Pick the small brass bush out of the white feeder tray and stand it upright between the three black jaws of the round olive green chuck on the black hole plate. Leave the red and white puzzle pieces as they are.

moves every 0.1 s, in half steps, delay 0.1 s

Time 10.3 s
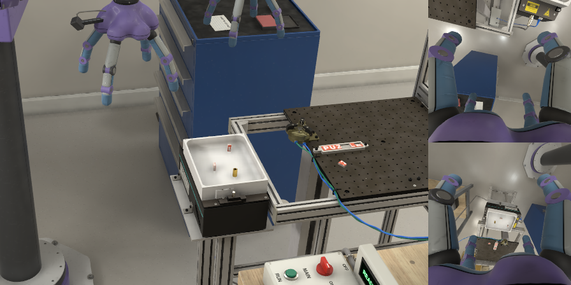C534 R458691598500600500530500595195t500390679i609500679m500609679r391500679 L529711716501600500469500405195t500610679i610500679m500390679r390500679

hold
Ri503500499r497500499
Ri513500494r487500494
Ri523500489r477500489
Ri526500486r474500486
Ri521500486r479500486
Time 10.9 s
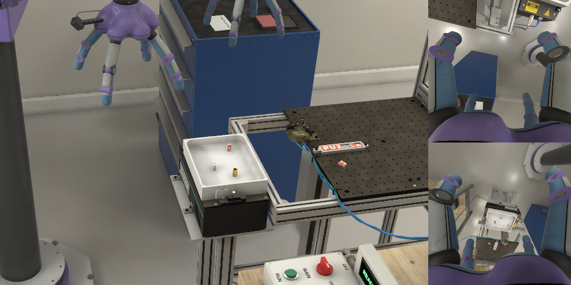C534 R458691598500600500530500595195t500390679i632500669m500609679r368500669 L529711716501600500469500405195t500610679i610500679m500390679r390500679

Ri513500490r487500490
Ri505500496r495500496
Ri505500496r495500496
Ri504500496r496500496
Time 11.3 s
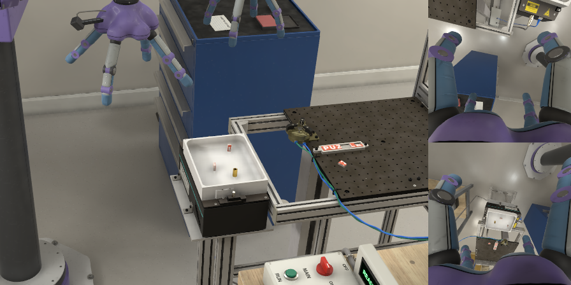C534 R458691598500600500530500595195t500390679i643500660m500609679r357500660 L529711716501600500469500405195t500610679i610500679m500390679r390500679

hold
R502502502500498500500i503500497r497500497
R501504504502496500500i503500497r497500497
R503504507504494499500
